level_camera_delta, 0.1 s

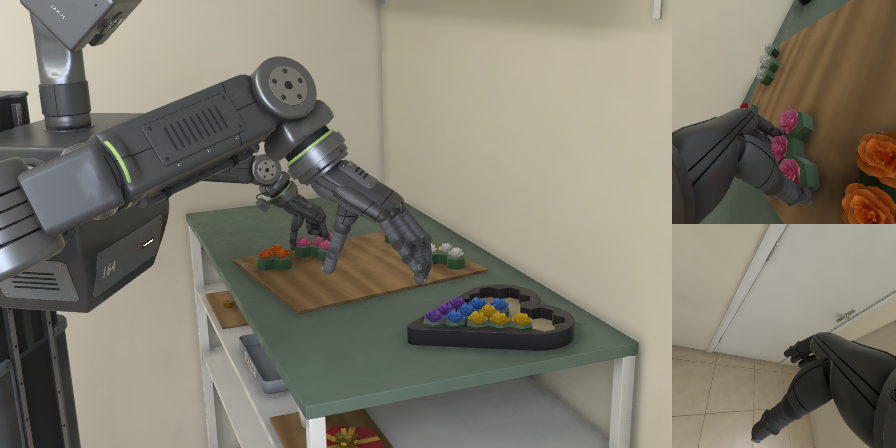R 30 294 839, 0 100 0, 97 0 -24, 81, tips 13 -10 103, 18 89 104, 3 89 105, -11 90 102, -24 88 86. L -75 569 1785, 1 98 18, -100 0 5, 46, tips 13 1 105, 13 -79 107, 5 -37 55, -8 -34 50, -18 -33 45. Base. Camera 603, -1 28 96, 100 4 0

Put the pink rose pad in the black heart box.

R500500500500500500500 L500480499500500500485t501483501i500514501m500500499r500499498l500500500 B500500500
